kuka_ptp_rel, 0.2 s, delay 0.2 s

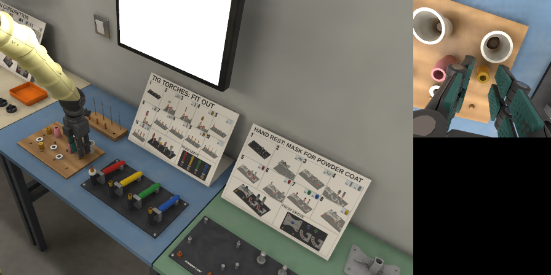R joints 149 -4 12 118 -5 -31 17, 632 -99 55, -1 0 -100, 0 -100 0, 31. Torso joints 555. Base. Camera 21 -1010 1026, 66 39 -64, 57 -81 10

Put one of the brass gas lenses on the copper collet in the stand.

PTP_REL {A1 -0.49, A2 -0.08, A3 -0.06, A4 -0.09, A5 -0.01, A6 0.24, A7 -0.01}
GRIP(34.8)
